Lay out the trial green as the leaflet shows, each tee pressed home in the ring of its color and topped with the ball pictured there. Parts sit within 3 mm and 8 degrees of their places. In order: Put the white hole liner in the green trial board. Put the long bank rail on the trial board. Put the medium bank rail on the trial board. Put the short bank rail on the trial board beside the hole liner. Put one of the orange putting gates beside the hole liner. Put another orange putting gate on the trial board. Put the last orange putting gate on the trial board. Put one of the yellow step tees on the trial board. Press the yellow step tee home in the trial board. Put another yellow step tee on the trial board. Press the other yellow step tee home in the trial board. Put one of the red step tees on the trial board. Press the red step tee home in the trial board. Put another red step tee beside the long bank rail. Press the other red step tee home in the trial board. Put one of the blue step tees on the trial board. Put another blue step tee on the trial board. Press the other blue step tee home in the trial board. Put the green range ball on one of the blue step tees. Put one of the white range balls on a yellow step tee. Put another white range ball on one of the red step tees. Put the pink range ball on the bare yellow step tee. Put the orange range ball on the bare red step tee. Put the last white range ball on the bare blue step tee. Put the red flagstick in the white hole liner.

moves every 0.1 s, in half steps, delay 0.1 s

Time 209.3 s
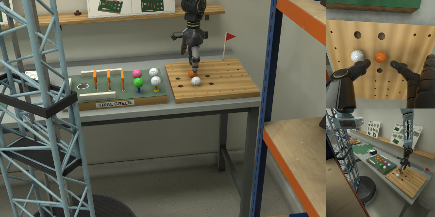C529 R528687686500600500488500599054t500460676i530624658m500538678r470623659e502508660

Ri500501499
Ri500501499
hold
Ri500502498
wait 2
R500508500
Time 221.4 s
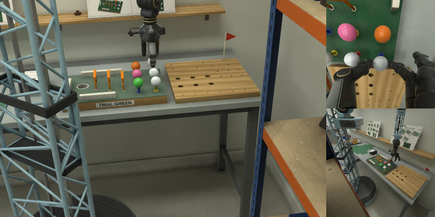C529 R480684691501600500488500599038t500468675i530595677m500529677r470594676e475499683

hold
hold
hold
hold
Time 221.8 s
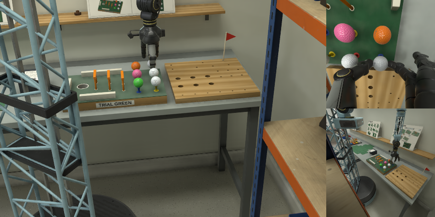C529 R480685691500600500488500599038t500468675i530595677m500529677r470594676e475500683

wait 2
R500502500
R502506500t500506498m500491498
R502508500t500502499m500497499
R500506502t500499500m500501500
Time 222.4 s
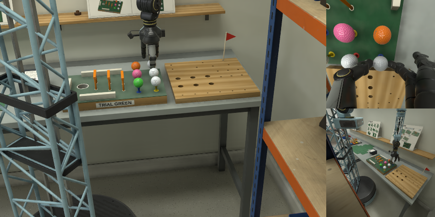C529 R480686691500600500488500599038t500468675i530595677m500529678r470594676e475501683

hold
R500500500t500499500
Rt500499500m500501500
Rt500497500i500504498m500503500r500504498
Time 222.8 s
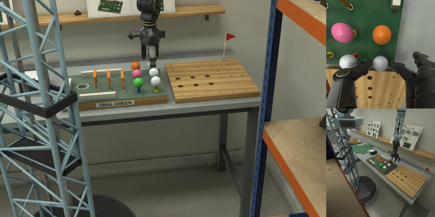C529 R480686691500600500488500599041t500466676i530595677m500531678r470594676e475501684

R500500500t500494500i500512493m500507500r500512494
Ri500517490r500516491
Ri500516490m500504500r500520488
R500490500i500515489
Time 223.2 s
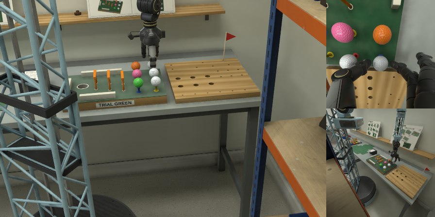C529 R480686691500600500488500599051t500462676i530605671m500536678r470604671e475502684

R502480500i500513490r500510493
R518468508r500508494
R538464517t500501500i500506495m500499500r500507494
R567468530t500504500m500496500r500505496
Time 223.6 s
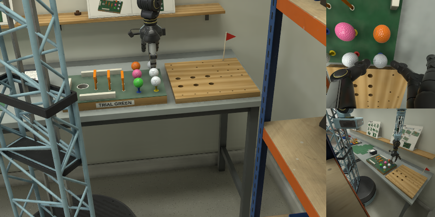C529 R482683692500600500488500599054t500460676i530622659m500537678r470620661e475498683

R589478540502500500500t500507500m500492500
R601490547504500500500t500510500m500490500
R605496551504500502500t500511500m500489500
R605500551504500502500t500501500m500498500e545528467
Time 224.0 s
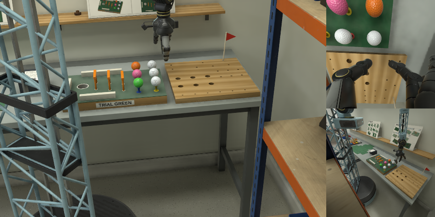C529 R501678701500600501488499599038t500468676i530625657m500529678r470625657e485497674

R603500551504500500500t500510497i500497503m500485495r500496504e539534473
R601500551506500498500t500501500i500500501m500498500r500499500e537538475
R603502549t500503501m500498501
R603502549504500500500t500502502i500501499r500502498
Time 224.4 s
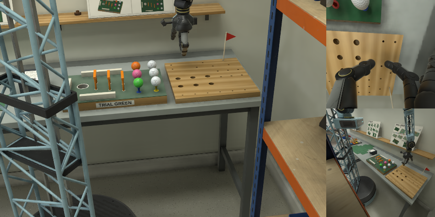C529 R522678712500600504488496599023t500474675i530625657m500520676r470622659e493505669

R603506549504500500500t500501500m500499500
R603508549506500500500t500512496i500499501m500481493r500498502
R603510549508500500500t500501500i500502498m500499500r500500501
R595514545t500508498i500500499m500491497r500496503
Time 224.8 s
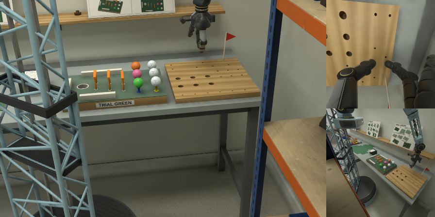C529 R544679722499600506488494599011t500479674i530622660m500513675r470624658e499520664

R585518540t500497502i500503497m500510504r500501499
R561524532i500505496
R539528521i500503497
R526522511i500504496
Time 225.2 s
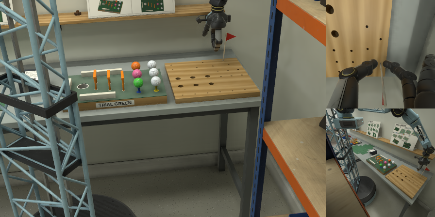C529 R559682729498600507488492599016t500479675i530621660m500518677r470623658e501535663

R522510507i500502498m500501500
R516500504t500499500
hold
hold
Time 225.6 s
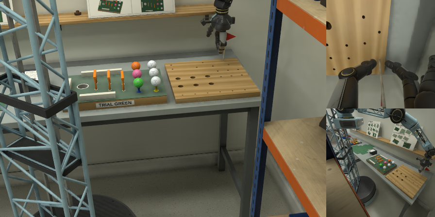C529 R563685731499600508488492599021t500477676i530625657m500521678r470624657e500544662

R500500500
hold
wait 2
R506500500
R512500502
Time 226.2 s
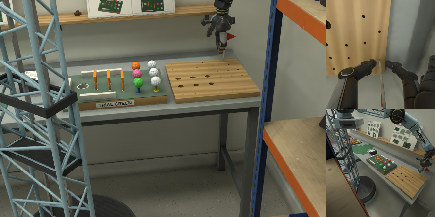C529 R564685731499600508488492599022t500477676i530625657m500522678r470624657e500544662

R522502503
R526502503t500502500m500498500
R522502503t500505500m500495500
R516500502m500495500
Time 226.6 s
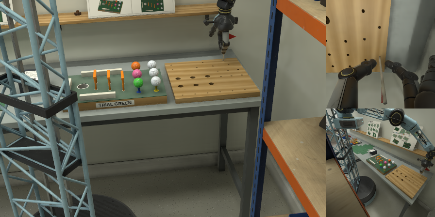C529 R567685731499600508488492599021t500477676i530625657m500521678r470624657e499550661

R508500500t500505500m500495500
R504500500t500505500m500495500
Rt500505500m500495500
Rt500505500m500494500
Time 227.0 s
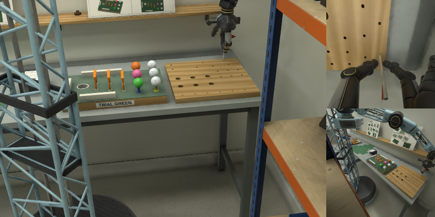C529 R570685732499600508488492599010t500482676i530625657m500515678r470624657e499554660

Rt500505500m500494500
Rt500501500m500498499
Rt500503498i500497502m500494496r500498502
Rt500506496i500493506m500489494r500494505
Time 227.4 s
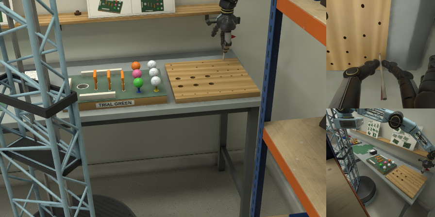C529 R570685732499600508488492599003t500486676i530625657m500512679r470624657e499554660

Rt500508496i500493506m500487494r500493506
Ri500492506r500492506
R500498500i500492506r500492506
R500488502i500492506r500492506
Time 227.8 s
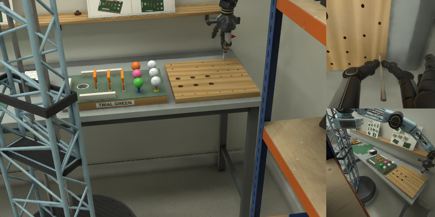C529 R570686732499600508488492599001t500486675i530616664m500511677r470616664e499554660

R500474502i500492505r500492505
R494456498i500492505r500492505
R484448494i500492505r500492505
R464454487i500492505r500492505
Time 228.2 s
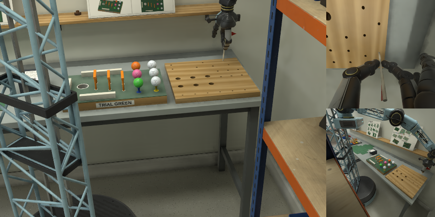C529 R569681732499600508488492599001t500486675i530607670m500511677r470607670e500546661

R445468478500500500500i500492504r500492504
R431476472
R419480466i500496502r500495502
R407484461498500500500i500497501r500497502
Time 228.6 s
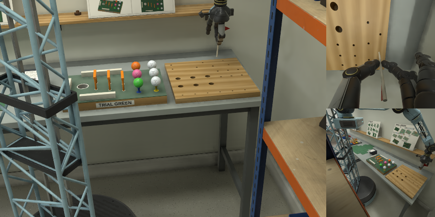C529 R559673728500600509488491599001t500486675i530598675m500511677r470598675e502524662

R399488459
R395488457
R393490457498500500500
R391488461
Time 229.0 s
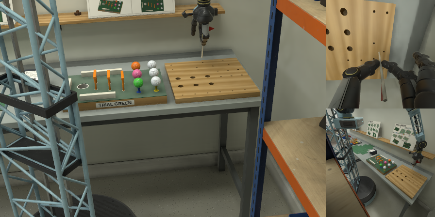C529 R536670718501600509488491599001t500486675i530595676m500511677r470595677e496502665

R389490465
R389490465
R389490467498500500500
R389490473
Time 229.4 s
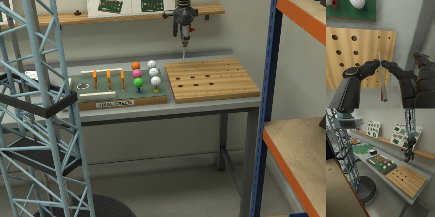C529 R516669711501600509488492599001t500486675i530595676m500511677r470595677e490493668

R385492479
R384492481
R386492483500500500500
R384492483500500498500
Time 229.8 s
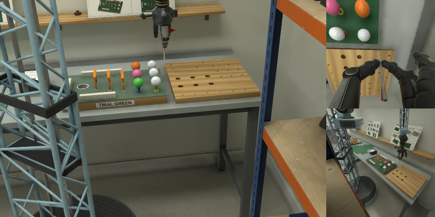C529 R490666706502600509488492599001t500486675i530595676m500511677r470595677e475484677

R382492483
R382490483
R386490481498500500500
R387490479
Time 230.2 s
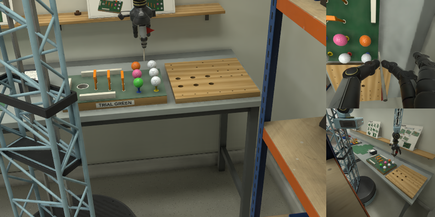C529 R468665703503600509488492599001t500486675i530595676m500511677r470595677e463481684

R387488475
R389484469498498498500e417484528
R395480459e417480524
R399474451e424478516
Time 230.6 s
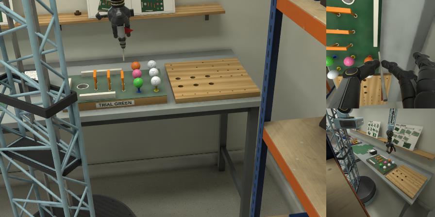C529 R442662696504600508487492599001t500486675i530595676m500511677r470595677e441476692

R406470443e434476510
R412466436e438474504
R418460426498500500500e446472498
R424456422e446470496
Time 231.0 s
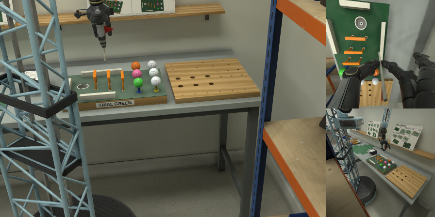C529 R423655684504600508487493599001t500486675i530595676m500511677r470595677e428471693

R430456422e446472497
R432462424500500498500e448480499
R442486436e458508509
R455518451e465540525
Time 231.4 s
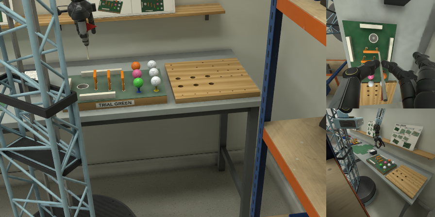C529 R410647670505600508488493599001t500486675i530595676m500511677r470595677e420467693

R477558473e463580543
R490588492e473606549
R498594500
R500584498
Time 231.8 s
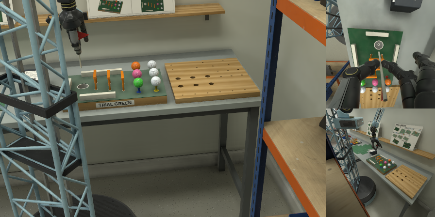C529 R404657663506600508487493599001t500486675i530595676m500511677r470595677e413481700

R500560498
R500538498
R500518502500500500500
hold
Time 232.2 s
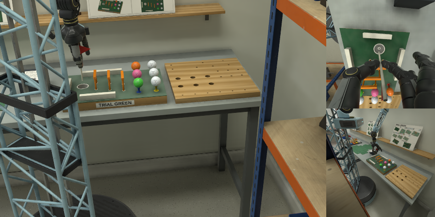C529 R404671663506600508487493599001t500486675i530595676m500511677r470595677e413497705

R500500500
hold
hold
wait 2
R500508500502500500500
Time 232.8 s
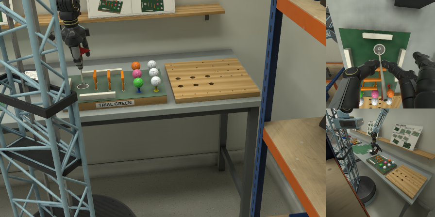C529 R404672663506600507487493599001t500486675i530595676m500511677r470595677e413498705

R498518500
R496526500502500500500
R496528500502500500500
R498526500
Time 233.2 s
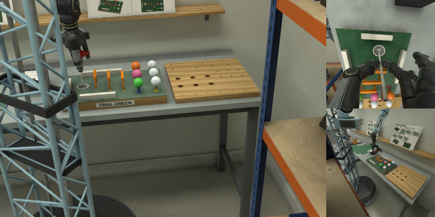C529 R403676663506599509487492599001t500486675i530595676m500511677r470595677e413502706

R500520498
R500510500
hold
hold
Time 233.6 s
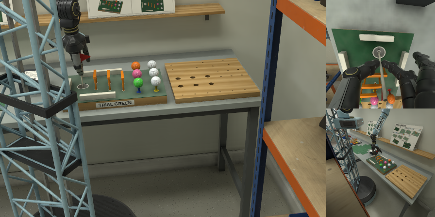C529 R403679663506599509487492599001t500486675i530595676m500511677r470595677e413507707

R500500498
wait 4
R500502500500500498500
R500504500
R498508500
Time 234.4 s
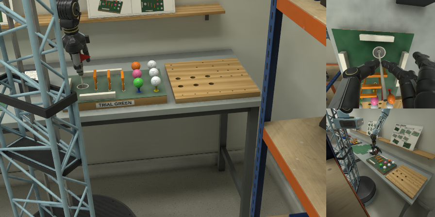C529 R403679663506599509487492599001t500486675i530595676m500511677r470595677e412507707

R500510500
R500510500
R500510500t500508497m500489496r500500499
R500510500
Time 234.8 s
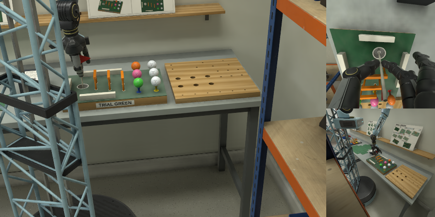C529 R403681663507599509487492599001t500486675i530595676m500511677r470595677e411510708

R500510500
R500510500
R500510500
R500510500
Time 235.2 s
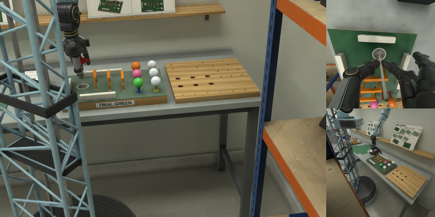C529 R403683663507599509487492599001t500487675i530595676m500511678r470595676e411511708

R500508498
hold
hold
hold
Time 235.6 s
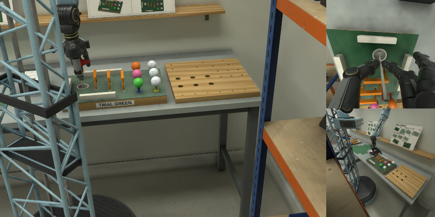C529 R403685663507599509487492599001t500487675i530595676m500511678r470595676e411513708

Rt500505498m500491497
R500498502t500502499m500497499
Rt500499500m500501500
hold
Rt500499500
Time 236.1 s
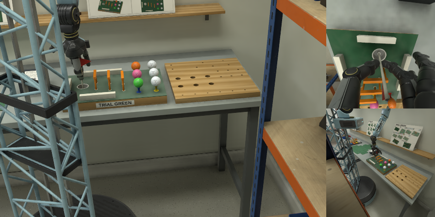C529 R403685663507599509487492599004t500486675i530595676m500513678r470595676e411513708

Rt500499500m500501500
Rt500497500m500503500
R500500498t500492500i500510495m500508500r500510495
R490498498t500489500i500517491m500510500r500516491
R476494495t500488500i500517490m500511500r500517490
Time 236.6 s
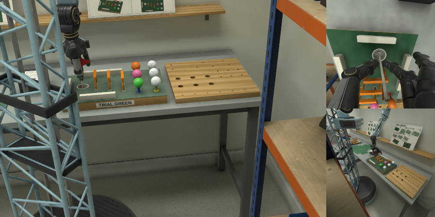C529 R403685663507599509487492599013t500481675i530600674m500518678r470600673e411513708

R454480493i500516489m500508500r500515490
R438464486i500513490r500511492
R437440480r500509494
R443420474i500506495r500506496
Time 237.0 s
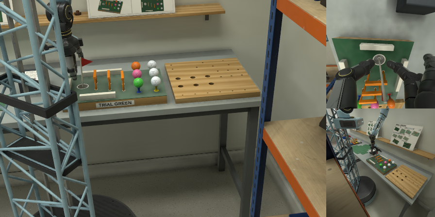C529 R393679661506599509487492599032t500471675i530619661m500527678r470618662e399506707

R453416475i500504497r500505496
R461426477500500500500e463426481
R472446485
R482468492
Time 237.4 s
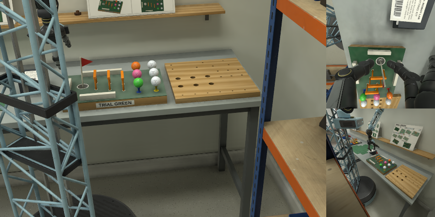C529 R384664656507599510487491599033t500471675i530624657m500527678r470624658e392494704

R492486496
hold
hold
R500500500
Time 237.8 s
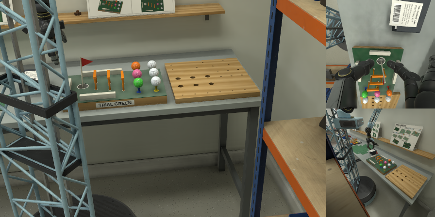C529 R381660655507599509487491599033t500471675i530625657m500527678r470624657e390489703

hold
hold
hold
hold
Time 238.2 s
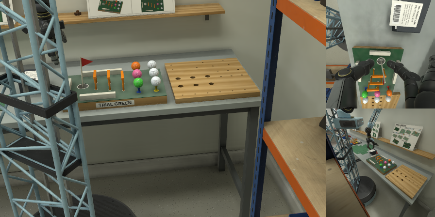C529 R381660655507599509487492599033t500471675i530625657m500527678r470624657e390489703

hold
hold
hold
hold
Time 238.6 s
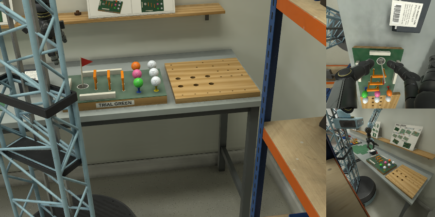C529 R381660655507599509487492599033t500471675i530625657m500527678r470624657e390489703

done
